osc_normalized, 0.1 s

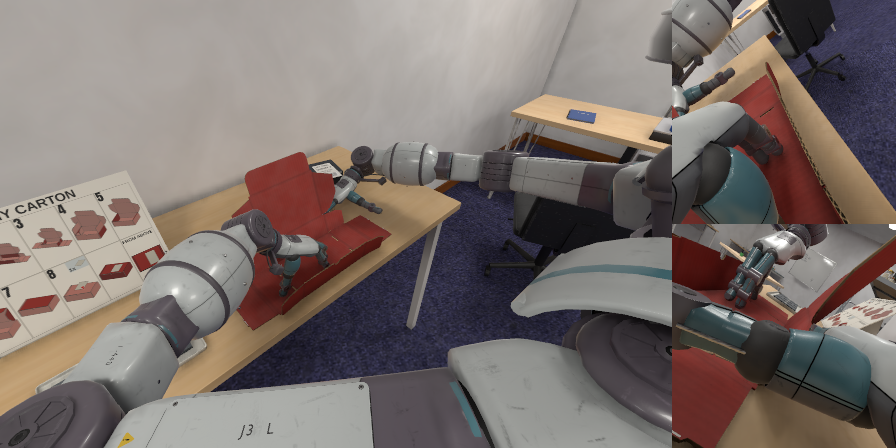R 830 -63 801, -4 37 -93, -12 92 37, 119, tips 155 8 42, 38 173 124, 6 190 126. L 652 166 839, 3 -3 -100, -8 100 -3, 119, tips 22 14 152, 30 -130 154, 6 -131 154. Base. Camera 144 453 1480, 62 -48 -62, -62 -78 -1

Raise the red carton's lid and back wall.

[-0.069, 0.002, 0.003, 0.017, 0.010, -0.004, -1.00, 0.000, 0.000, 0.000, -0.003, 0.021, -0.025, 0.000, 0.000, 0.000, 0.000, 0.000, 0.000, 0.000, 0.000, 0.000, -0.83, 0.000, 0.000, 0.000, 0.000, 0.000, 0.000, 0.000, 0.000, 0.000, 0.000, 0.000, 0.000]
